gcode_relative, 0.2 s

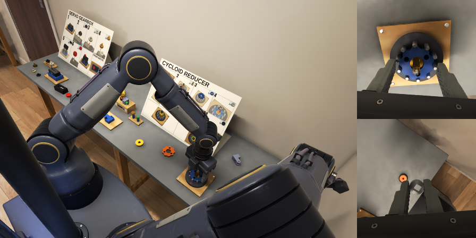R 423 -373 213, 12 -12 -99, -72 -69 0, 21. L 427 -71 47, 0 0 -100, -7 -100 0, 62. Base. Camera -13 -326 809, 54 47 -70, 71 -70 8

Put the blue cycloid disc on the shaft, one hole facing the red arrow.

T1 G91 G1 X0.0 Y0.0 Z0.0 A0.0 B0.0 C0.0 S0.0
T2 G91 G1 X0.5 Y0.5 Z1.3 A0.1 B0.1 C1.0 S68.5
